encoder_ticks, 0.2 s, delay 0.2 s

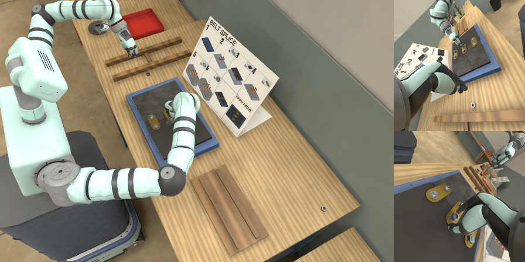R joints 99 53 -75 93 138 -70 -25, 519 -38 914, 1 -1 -100, -15 99 -1, 19, tips 13 18 105, 13 61 105, 6 37 62. L joints 72 96 -40 112 144 -79 -6, 471 270 1004, -1 1 -100, -42 91 1, 0, tips 11 -49 99, 17 -33 102, 4 -37 102. Torso joints 157. Base. Camera 290 -717 1887, 25 50 -83, 90 -44 0
3172,2650,1193,3104,3623,1252,1759,19,13,18,105,13,61,105,6,37,62,2864,3135,1590,3322,3690,1147,1981,0,11,-49,99,17,-33,102,4,-37,102,157,0,0,2048

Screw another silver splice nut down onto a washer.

3158,2506,1249,2883,3860,860,1484,19,13,18,105,13,61,105,6,37,61,2858,3132,1587,3323,3685,1152,1978,0,14,-49,98,16,-31,101,4,-37,102,160,0,0,2048
